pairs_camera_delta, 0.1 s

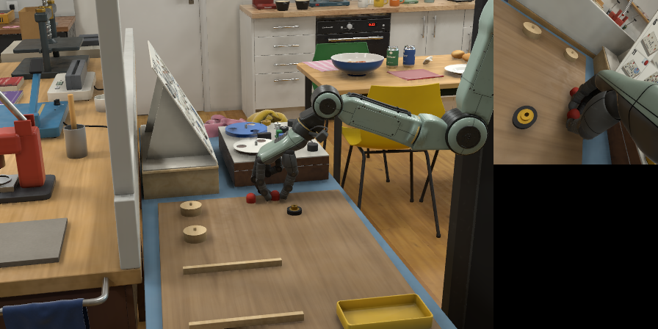R 73 71 1652, 2 94 33, -100 -1 9, 19, tips 19 37 148, 31 75 150, 7 76 150, -13 51 67. Base. Camera 656, -2 -94 -34

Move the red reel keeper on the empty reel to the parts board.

position x=+0 y=+0 z=+0 grip=+19 thumb thumb_x=+0 thumb_y=-9 thumb_z=+0 index index_x=+0 index_y=+11 index_z=-1 middle middle_x=+1 middle_y=+10 middle_z=+0 ring ring_x=+0 ring_y=-1 ring_z=+6 | base forward=+0 left=+0 turn_left=+0.0
